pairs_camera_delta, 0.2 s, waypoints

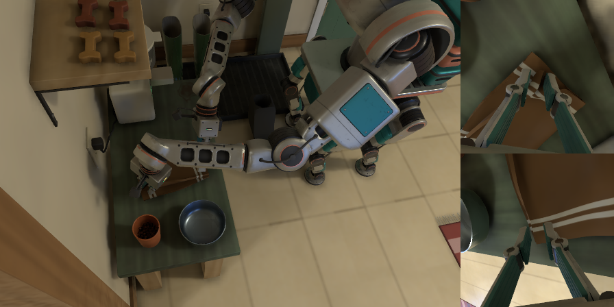R -96 34 1180, -13 87 48, -30 -49 82, 22. L -257 102 1131, -26 41 87, -79 -61 6, 22. Camera 1080, 7 -51 -86

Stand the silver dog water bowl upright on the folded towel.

R: position x=+7 y=-30 z=-24 rotation rx=+1.8 ry=-2.5 rz=-1.8 grip=+11 | L: position x=+17 y=-20 z=-39 rotation rx=+0.0 ry=+0.3 rz=+0.4
